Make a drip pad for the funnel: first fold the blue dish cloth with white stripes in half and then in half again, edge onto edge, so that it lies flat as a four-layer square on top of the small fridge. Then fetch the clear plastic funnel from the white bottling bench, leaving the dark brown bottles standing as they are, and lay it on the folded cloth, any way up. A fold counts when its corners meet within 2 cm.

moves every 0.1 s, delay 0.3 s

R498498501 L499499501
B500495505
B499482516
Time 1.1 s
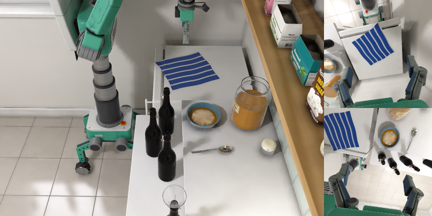C544 R524690560500600500499500400116e452649605 L523712670500600500501500600116e456651724

R499499500 L498498500 B498466531
B498452543
B498446549
B498448547
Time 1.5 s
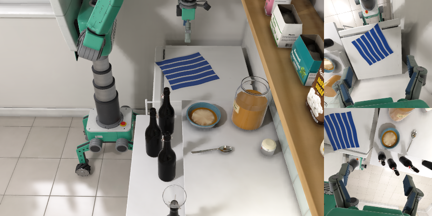C544 R528689562500600499504499400116e454649600 L522713672500600499496501600116e453651720

B498458538
B499474525
hold
hold
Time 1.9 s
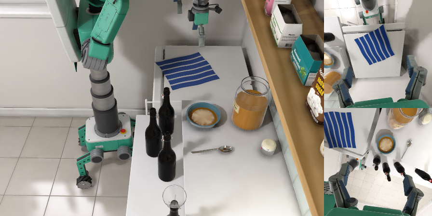C544 R540691551500600501516501401116e462649585 L520712660500600501484499599116e446651704

hold
hold
hold
hold
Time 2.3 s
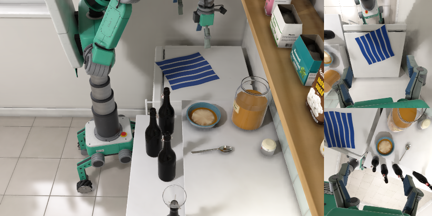C544 R541690557500600500518500402116e461650587 L519712664500600500482500598116e443651706

hold
hold
hold
hold
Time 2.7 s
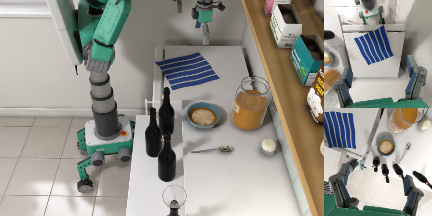C544 R541690555500600500518500402116e462649585 L519712663500600500482500598116e444651703

R500505510499496500495 L501505507500503500495 B500500500
R504514517499492500486 L504512509500507501486
R509526524499486500500 L508521511501511502500
R512533529499483501477 L511527513501513502477
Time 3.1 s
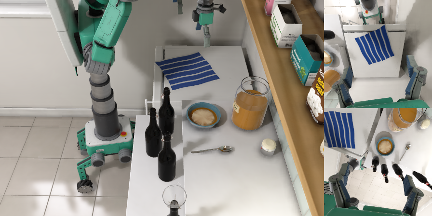C544 R541691555500600500520500402116e462650585 L520713663500600500483500599116e445651704

R512536532499481501500 L512530515501515501500
R511536532499480500490 L512530516501515501490
R511535532499480500500e510507503 L512529516501515502500
R511535532499481500490e512506498 L512529515501515502490
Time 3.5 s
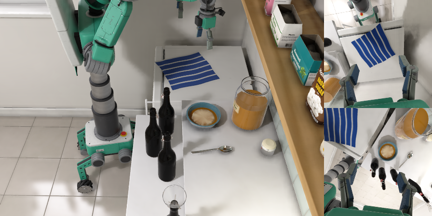C544 R546704566499600499541499409093e464652590 L524724667497600502501498600093e451656707

R512535532499481500500e514506494 L512529515501515501500
R512537532499481500490e517509496 L512529515501516501490
R511536532499481500500 L511529515501515502500
R511535532499481500491 L512529515501515502491
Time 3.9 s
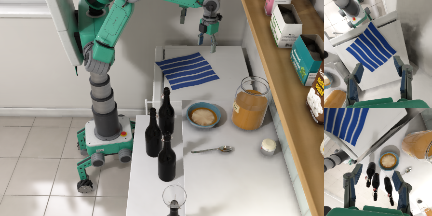C544 R552720579499600496565498424074e468654590 L530737673495600504523497597074e459662710

R512536532499480500500e523517501 L512529515501515501500
R512536533499480500490e524519499 L512529515501515501490
R512536532499481500500e524522504 L511529514501515501500
R511536532499481500490e523526511 L511530515501516502490
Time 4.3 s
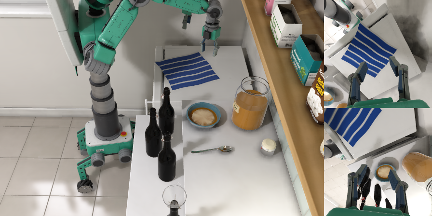C544 R557736592499600494584498446055e475660591 L536749680493600507544497590055e466670713

R511536531500481500500e523527512 L512529515501515501500
R511536532499480500490e524530511 L512529515501515501490
R512536532499480500500e526532505 L512529514501515501500
R512536531499481500500e526535505 L511530515502515502500
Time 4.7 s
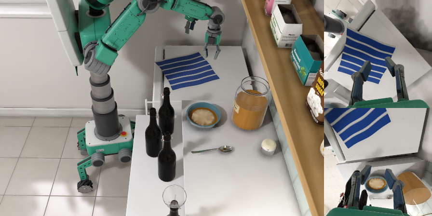C544 R563752605500600493596498471036e483668594 L541762686492599510563497578036e472679715

R512536530499481500500 L512529515502515502500
R511537531499481500500 L511529514501516501500
R511536532500481500500 L511530513501516501500
R511536531500481500500 L510530513501515501500
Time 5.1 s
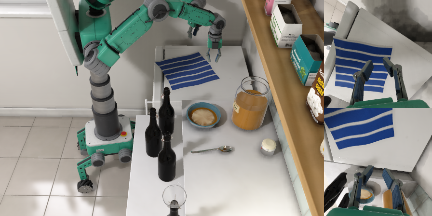C544 R569767618501600491600499499027e492681598 L547775692492599513578498562027e478689716

R511538529499480500500 L509531510501515501500
R510541525499482500500 L507532509501514501500e511533500
R507543520500488500500 L505534507501509501500
R505544515 L503533505
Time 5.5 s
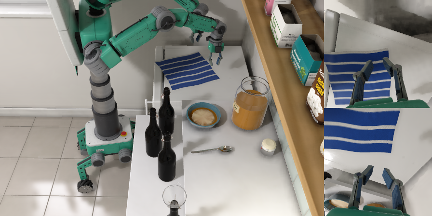C544 R574783632503599490596500526027e499699603 L552788697493598516590500543027e482700717

R502535508 L501525502
R499523502 L500515500
R498509499 L498505499
R497502498500500499500 L498500499
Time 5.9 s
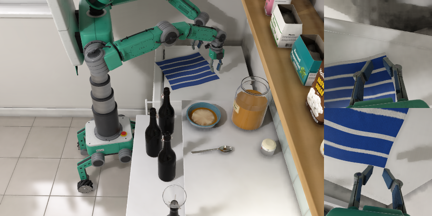C544 R577801639503599490593501536027e503721606 L554802699493598517593501536027e485710716

hold
hold
hold
hold
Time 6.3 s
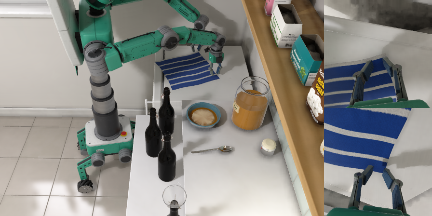C544 R577804639504599490593500536027e503723606 L554804699493598517593500536027e485711716

L498498499
L497497499
hold
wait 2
R499502497 L499502500
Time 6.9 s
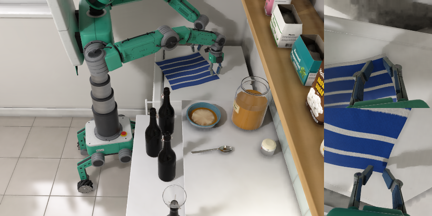C544 R577804639504599490593500536027e503723606 L553804699493598517593500536027e485711716

R500507496 L500507500
R500510495 L501510499501500500500
R500509495 L501509499
R499507496 L500507499
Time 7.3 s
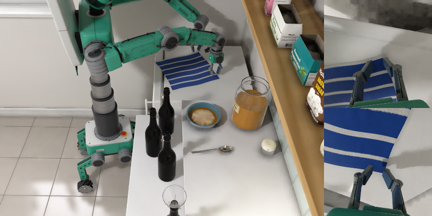C544 R578806638504599490593500536027e503725606 L554805699493598517593500536027e486712716

R497505497 L499505499
hold
L499499500
R496499498501500500497 L498499500500500499497
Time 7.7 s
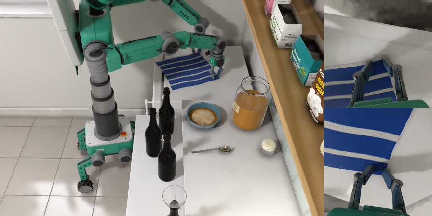C544 R579810638504599490593500536027e504731605 L554809699493598518593500536027e486716714

hold
hold
R497499498500500500508 L499498500500500500508
R497499498500500500490
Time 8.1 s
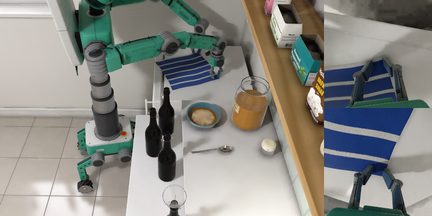C544 R579810637504599491593500536027e504730605 L554809699494598518593499536027e486715715

R496499498500500500505
hold
hold
hold
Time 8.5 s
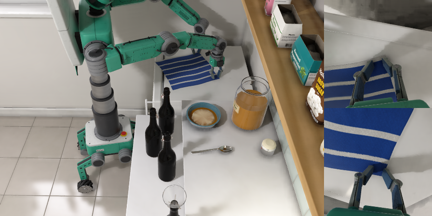C544 R579810637504599491593500536025e504730605 L554809699494598518593499536025e486715715

R496499498500500500508
hold
hold
L499499499
